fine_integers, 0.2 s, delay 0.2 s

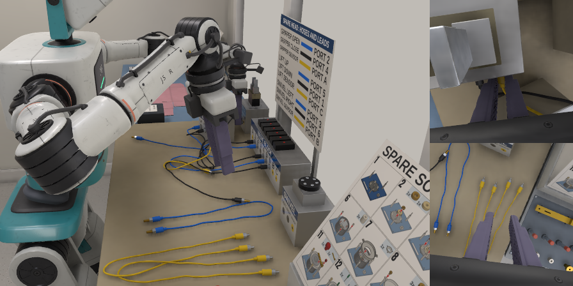R 403 -349 1103, 20 5 -98, 25 -97 0, 27. L 587 373 886, 1 -11 -99, 0 -99 11, 12. Base. Camera 270 -1067 1497, 14 89 -43, 99 -15 1
40325,-34879,110285,-30793,-3885,-3140,2724,58715,37271,88587,30288,82,119,1214,0,0,0

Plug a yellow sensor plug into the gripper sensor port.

40445,-34862,110233,-30795,-3884,-3116,2724,60008,37278,88510,30276,41,675,13,13,1,-3
